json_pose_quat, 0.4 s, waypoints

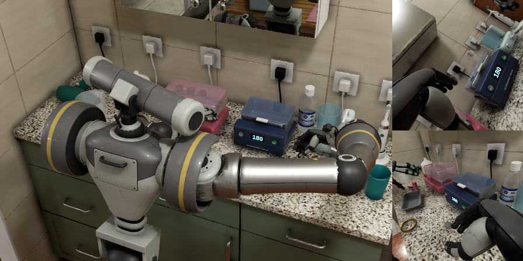R 521 -331 151, -43 56 -70, 84 54 -8, 22, tips 13 22 104, 17 56 105, 3 57 105, -10 57 102, -23 58 92. L 522 -15 150, 62 -7 -78, -66 50 -57, 81, tips 13 10 103, 18 -89 104, 3 -89 105, -11 -90 102, -24 -88 86. Camera -728 -602 1229, 70 35 -62, 41 -91 -4
{"right": {"position": [0.521, -0.331, 0.151], "rotation": [0.355, -0.453, -0.804, -0.152], "gripper": 0.022, "thumb": [0.013, 0.022, 0.104], "index": [0.017, 0.056, 0.105], "middle": [0.003, 0.057, 0.105], "ring": [-0.010, 0.057, 0.102], "little": [-0.023, 0.058, 0.092]}, "left": {"position": [0.522, -0.015, 0.150], "rotation": [0.269, -0.463, 0.822, -0.192], "gripper": 0.081, "thumb": [0.013, 0.010, 0.103], "index": [0.018, -0.089, 0.104], "middle": [0.003, -0.089, 0.105], "ring": [-0.011, -0.090, 0.102], "little": [-0.024, -0.088, 0.086]}}

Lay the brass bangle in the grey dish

{"left": {"position": [0.474, -0.053, 0.113], "rotation": [0.323, -0.341, 0.882, -0.032]}}
